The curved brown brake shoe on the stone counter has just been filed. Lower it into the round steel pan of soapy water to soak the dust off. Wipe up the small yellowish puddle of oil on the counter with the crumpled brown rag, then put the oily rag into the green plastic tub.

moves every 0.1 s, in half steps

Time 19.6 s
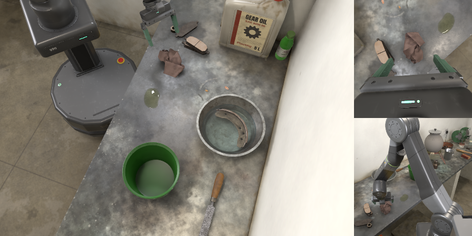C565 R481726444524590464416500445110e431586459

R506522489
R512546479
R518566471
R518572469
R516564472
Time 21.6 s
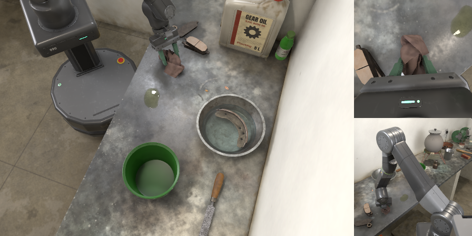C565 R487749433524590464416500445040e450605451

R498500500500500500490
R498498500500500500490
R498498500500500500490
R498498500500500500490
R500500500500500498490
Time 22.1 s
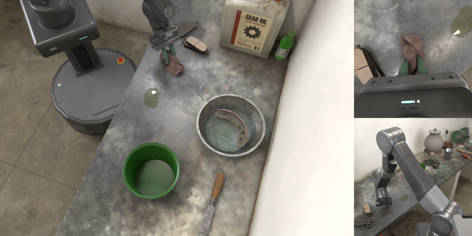C565 R487749434523590464416500445021e450605451

R500498500500500498490
R498498500500500500490
R498498500500500500490
R498500500500500500494
R498500500500500500494
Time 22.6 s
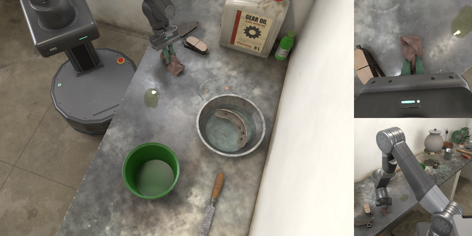C565 R487750434524590464416500445013e451605451

R498498500500500500494
R498498500500500500493
hold
hold
hold
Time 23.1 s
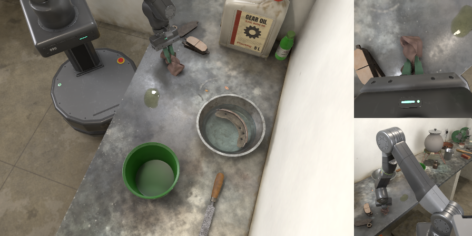C565 R487749434524590464416500445008e451605451

hold
hold
hold
hold
hold
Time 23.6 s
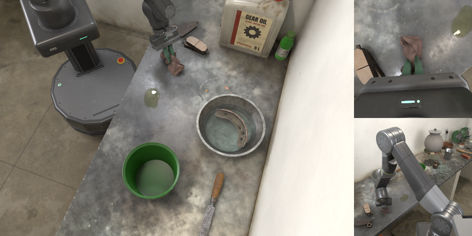C565 R487750434524590464416500445008e451605451

hold
hold
R494478493500506500500
R488458484500512500500
R478446466500520500500
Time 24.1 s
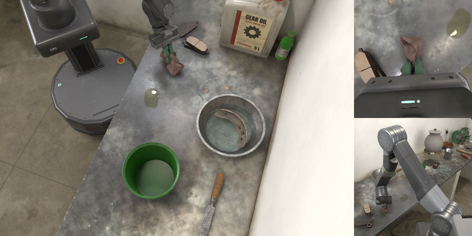C565 R487747433523590463415500448008e447601450

R469448452500526500500
R459468435498530500500
R452494425498530500500
R454510422500528500500
R455514428500524498500
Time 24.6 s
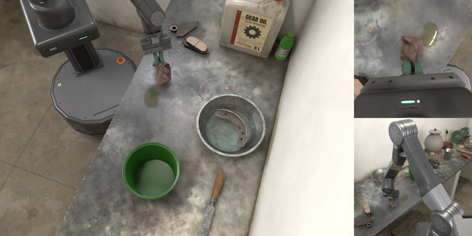C565 R476740415512590458404500472008e440597440

R465512444498518498500
R475510461498514500500
R487504480
hold
hold
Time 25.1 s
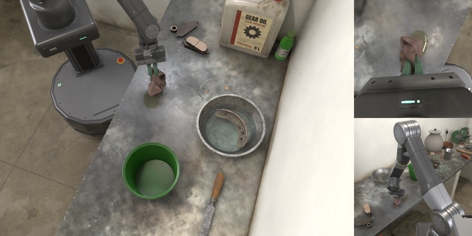C565 R471742406508590457402500482008e439599434

hold
hold
R487522489
R478546474
R472552459
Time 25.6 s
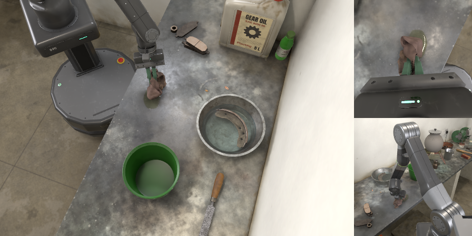C565 R469747403508590457402500482008e441603431

R472542449
R477524435
R488508427
R506500427
R524500441
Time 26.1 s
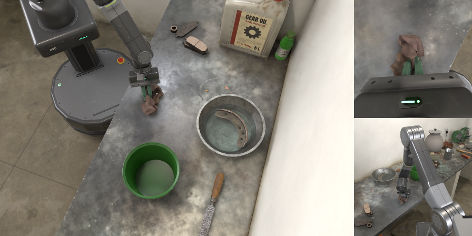C565 R466752386508590457402500482008e439608418

R534502488
R537500539
R528500572
R510502580
R483502569
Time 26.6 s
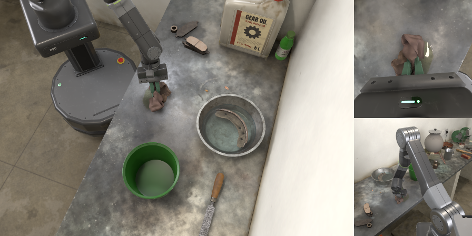C565 R473752394508590456402500482008e444609425

R463502547
R459502499
R463502455
R478502427
R496500425
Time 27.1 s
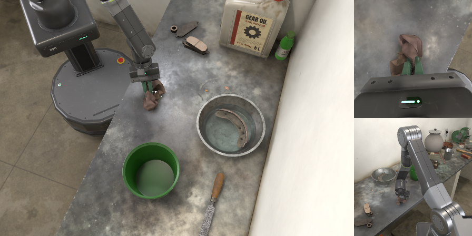C565 R465753391508590456402500482008e440608421

R521500446
R540502477
R540500522
R528500559
R511500579
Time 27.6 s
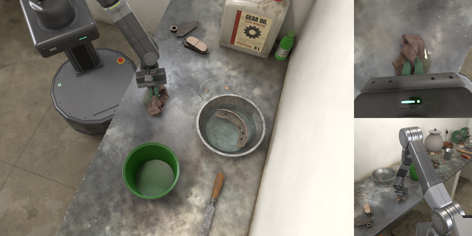C565 R472753387507590456402500483008e442609421

R495500577
R471502545
R455502508
R458500466
R474500436
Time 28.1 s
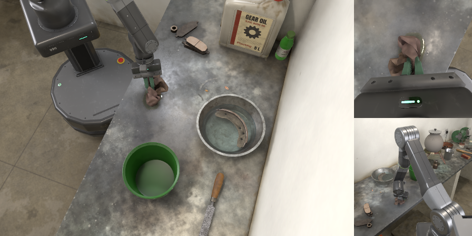C565 R466752396508590456402500482008e442607425

R493502422
R509500430
R530500471
R543500517
R535500556
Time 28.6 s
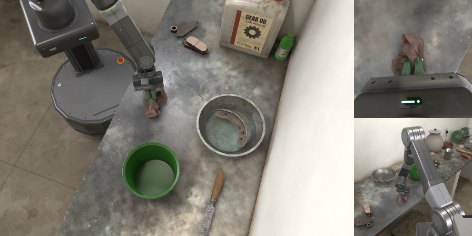C565 R470753385507590457402500483008e440609418

R518500574
R495500579
R476502569
R464500520
R459500470
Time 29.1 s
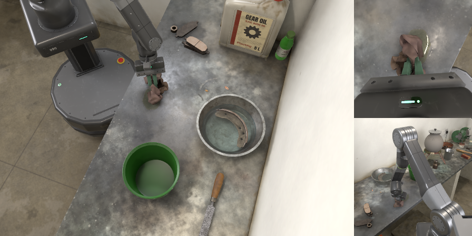C565 R469752400508589456402500482008e444607428

R467502436
R486500427
R512500432
R532500450
R539500500
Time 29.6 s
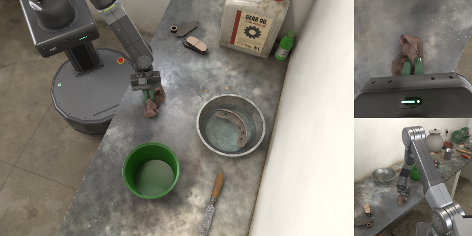C565 R468753383508590457402500483008e438609417

R533500548
R521500577
R504500581
R476500569
R457502548
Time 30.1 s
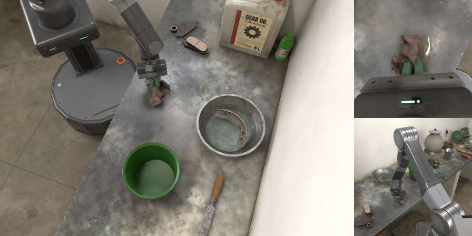C565 R471752399508590456402500482008e444608427

R461502511
R481500478
R511500469
R537502482
R541500509
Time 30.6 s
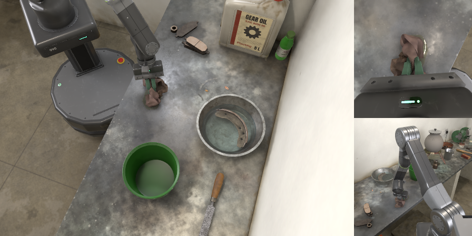C565 R470753396508590456402500482008e443608425

R530500534
R502502545
R476500540
R457500518
R455502492
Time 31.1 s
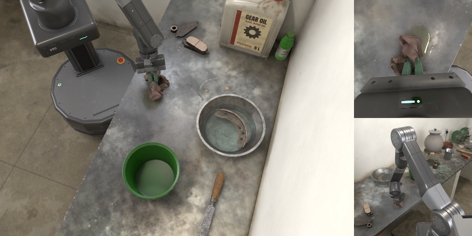C565 R470752404508590456402500482008e445607430

R474500467
R497500458
R506502470
R502500489
hold
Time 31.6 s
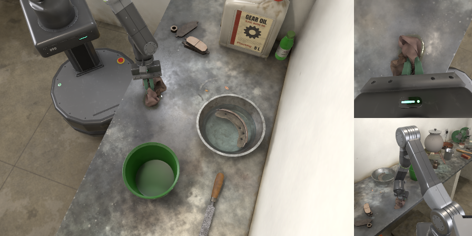C565 R467753396508590457402500482008e442607425

hold
hold
hold
hold
hold
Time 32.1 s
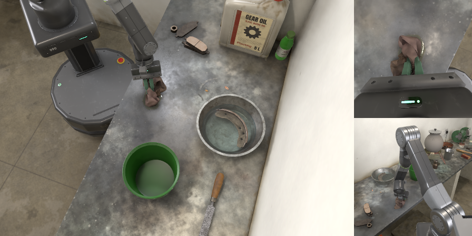C565 R467753396508590457402500482008e442607425

hold
hold
hold
hold
hold
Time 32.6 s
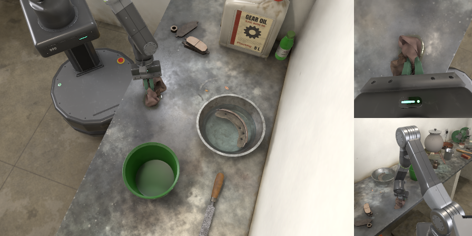C565 R467753396508590457402500482008e442607425

hold
hold
hold
hold
hold
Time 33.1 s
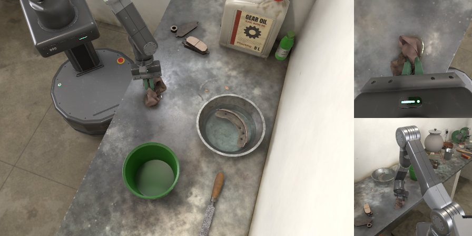C565 R467753396508590457402500482008e442607425

R519500492
R536500488
R537502508
R522500534
R495500540
